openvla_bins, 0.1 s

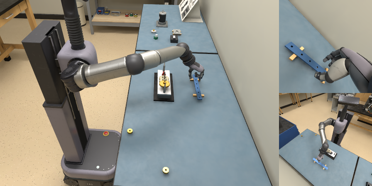R 307 -84 1141, 0 72 70, 98 12 -13, 22, tips 13 15 104, 13 64 106, 5 36 62, -8 34 55. Base. Camera 770, 0 -75 -66

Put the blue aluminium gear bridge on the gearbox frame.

131 129 129 127 125 125 70 128 128 128 128 128 128 128 128 128 128 128 128 128 128 128
